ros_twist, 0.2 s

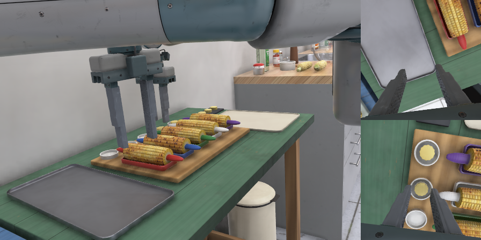R 700 -153 64, 0 0 -100, -100 -1 0, 37. L 465 203 135, 0 -1 -100, -26 -97 1, 57. Base. Camera 23 654 321, 57 -78 -25, -82 -57 -10

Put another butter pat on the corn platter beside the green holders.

right_twist: {linear: {x: -0.008, y: -0.163, z: 0.024}, angular: {x: 0.00, y: 0.00, z: 0.00}}
right_gripper: {position: 0.040}
left_twist: {linear: {x: 0.000, y: 0.002, z: 0.000}, angular: {x: 0.00, y: 0.00, z: 0.00}}
left_gripper: {position: 0.057}
cmd_vel: {linear: {x: 0.000, y: 0.000}, angular: {z: 0.00}}
